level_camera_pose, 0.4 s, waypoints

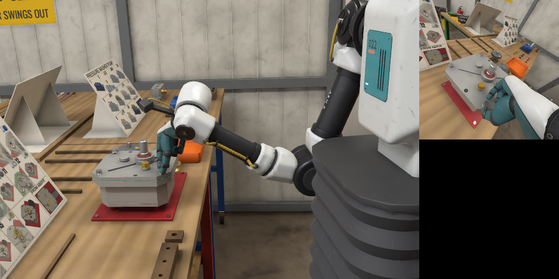R -140 423 1037, -25 96 -8, -31 0 95, 12, tips 15 28 124, 15 66 125, 6 43 74, -10 40 66, -21 39 59. Base. Camera 1442, -1 32 95, 100 4 0
R465606509475596492469500595012t500500500i500500500m500500500r500500500l500500500 B500500500

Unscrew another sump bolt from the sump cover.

R465606509475596492469500595005t500505500i500496500
